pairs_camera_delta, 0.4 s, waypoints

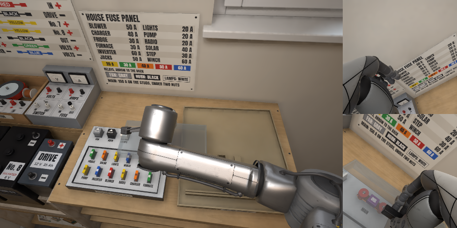R -28 70 684, 3 65 76, 9 -76 65, 9, tips 16 38 134, 25 63 135, 6 63 135, -11 46 60. L -243 -269 359, 3 65 76, -2 76 -65, 104, tips 9 10 133, 25 -112 135, 7 -113 135, -11 -113 131. Base. Camera 711, -3 -65 -76

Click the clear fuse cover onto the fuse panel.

R: position x=-125 y=+40 z=-28 rotation rx=+0.2 ry=+1.4 rz=+1.7 grip=-9 thumb thumb_x=-2 thumb_y=+15 thumb_z=-5 index index_x=-1 index_y=-9 index_z=-3 middle middle_x=+0 middle_y=-6 middle_z=-3 ring ring_x=+0 ring_y=-1 ring_z=+1 | L: position x=-1 y=+0 z=+0 | base forward=+0 left=+0 turn_left=+0.0
